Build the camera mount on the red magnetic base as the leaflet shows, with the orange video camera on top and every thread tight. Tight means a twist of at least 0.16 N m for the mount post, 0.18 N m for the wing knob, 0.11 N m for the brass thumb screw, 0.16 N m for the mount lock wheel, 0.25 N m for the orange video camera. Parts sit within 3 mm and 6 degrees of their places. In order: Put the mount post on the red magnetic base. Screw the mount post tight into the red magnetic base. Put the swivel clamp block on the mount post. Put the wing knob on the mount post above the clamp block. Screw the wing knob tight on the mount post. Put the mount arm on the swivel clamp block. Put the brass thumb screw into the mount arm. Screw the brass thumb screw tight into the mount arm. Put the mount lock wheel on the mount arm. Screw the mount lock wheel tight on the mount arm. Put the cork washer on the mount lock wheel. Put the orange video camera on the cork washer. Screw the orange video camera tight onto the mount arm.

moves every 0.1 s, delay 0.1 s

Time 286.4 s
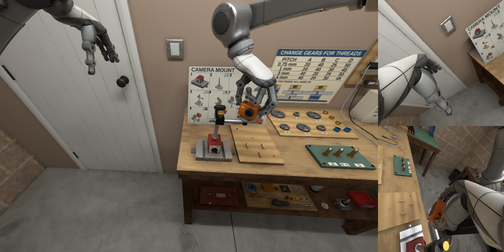C540 R550557344500600500568500427056t513515634i526586636m507591635r489543571e588488304 L437532367500600499493499400104t509510633i525388635m507387635r489387631e375538309

R501499498501510500500t502530493i499485498m499484496
R501499498501527500500t502527494r500500497
R502500499500542501500t502526495m499485497r500500497e508508503
R502500499500551501500t501522496i499488499m500487498r500500497
R502499499500556501500t501518497i499490499m500489498r500500497
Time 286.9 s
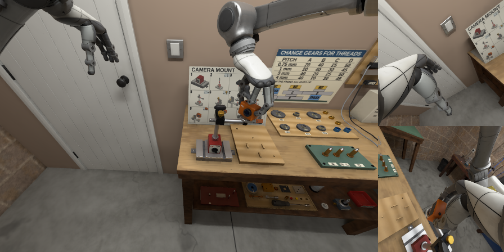C540 R550557344501600500539500408050t513519634i526584635m507586635r489544567e590489305 L437532367500600499493499400104t509510633i525388635m507387635r489387631e375538309

R502499499500557501500t500514498i499493499m500491498r500501497
R502499499501557501500t500510499i499495500m499493499r500501497e538508484
R501499498501556501500t500508499i499496499m499494499r500501497e545512480
R501499498501556501500t500507499m499495499r500501498
R502500499501557501500t500507499i500497499r500502499e543507468
